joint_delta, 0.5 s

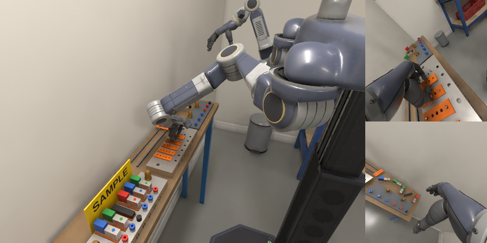R joints 78 70 -28 105 72 -116 4, 375 -434 324, 0 0 -100, 100 0 0, 96, tips 15 -12 123, 21 106 124, 4 106 125, -13 107 122, -28 104 102. L joints -53 88 123 79 -54 -82 -134, 454 -58 24, 4 -13 -99, 5 99 -13, 10, tips 18 -29 107, 18 -63 108, 7 -45 64, -11 -42 57, -22 -41 52. Torso joints 674. Base. Camera 156 661 581, 30 -80 -52, -93 -36 2

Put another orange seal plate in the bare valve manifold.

R500498499501499501499500 L503496505494502504498497t500498499i500503498m500500500r500500500l501501501 T501 B500500500
